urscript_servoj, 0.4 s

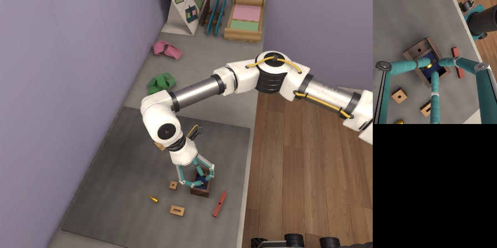R joints 97 37 -93 69 -74 106 102, 558 -181 73, -37 4 -93, -34 92 18, 20, tips 0 -17 200, 12 7 199, -15 9 200. Torso joints 281. Camera 548 173 846, 9 -59 -80, -99 -10 -3
servoj([1.7013, 0.6381, -1.6295, 1.1975, -1.2908, 1.8428, 1.7742])
rq_move(226)
set_thumb([0.000, -0.017, 0.200])
set_index([0.012, 0.007, 0.199])
set_middle([-0.015, 0.009, 0.200])
set_torso([0.281])

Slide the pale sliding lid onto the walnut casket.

servoj([1.7143, 0.6377, -1.6246, 1.1934, -1.2847, 1.8602, 1.7748])
rq_move(206)
set_thumb([0.000, -0.024, 0.200])
set_index([0.020, 0.011, 0.200])
set_middle([-0.021, 0.011, 0.200])
